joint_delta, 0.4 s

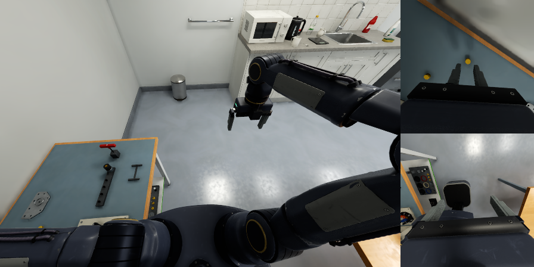R joints -3 7 13 97 -21 83 20, 394 -206 371, 0 0 -100, 0 -100 0, 110. L joints 86 59 -43 41 44 60 2, -58 840 55, -8 17 -98, 90 44 0, 30. Torso joints 586. Base. Camera 46 -4 774, 62 -5 -78, -8 -100 0

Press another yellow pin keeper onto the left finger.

R500500500500499500500500 L524540509440502502498500 B500500500
